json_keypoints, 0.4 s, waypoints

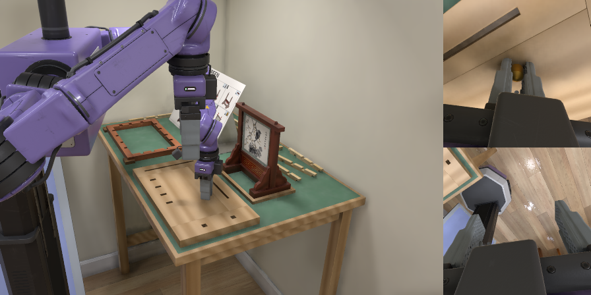R 349 -383 367, 0 0 -100, 0 -100 0, 94. L 419 2 13, 0 0 -100, -33 -94 0, 17. Base. Camera 318 -1022 653, 13 90 -43, 99 -13 3
{"right": {"points": [348.9, -383.0, 486.9, 348.9, -325.9, 367.0, 349.1, -439.9, 366.9]}, "left": {"points": [418.5, 2.4, 133.1, 412.4, -14.9, 13.1, 424.7, 19.7, 13.0]}, "base": [0.0, 0.0, 0.000]}

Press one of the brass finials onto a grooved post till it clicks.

{"right": {"points": [348.9, -382.9, 487.0, 348.8, -325.8, 367.0, 349.0, -439.8, 366.9]}, "left": {"points": [420.0, 2.9, 149.4, 416.7, -6.5, 29.4, 423.4, 12.3, 29.4]}}
